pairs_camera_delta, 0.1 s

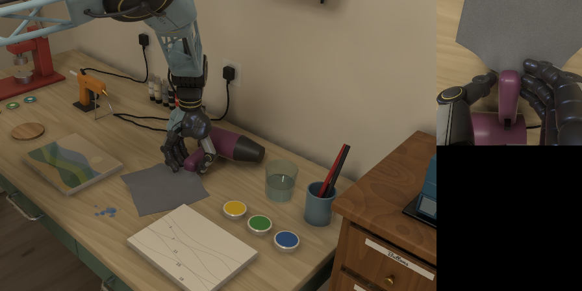R -75 50 1322, -2 85 53, -86 -28 42, 42, tips 0 -34 176, 30 32 178, 0 31 178, -30 32 178. Camera 1534, 2 -84 -53

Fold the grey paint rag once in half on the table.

position x=+0 y=+8 z=+5 rotation rx=+0.0 ry=+0.1 rz=+0.0 grip=+1 thumb thumb_x=+0 thumb_y=+0 thumb_z=+0 index index_x=+0 index_y=+0 index_z=+0 middle middle_x=+0 middle_y=+0 middle_z=+0 ring ring_x=+0 ring_y=+0 ring_z=+0
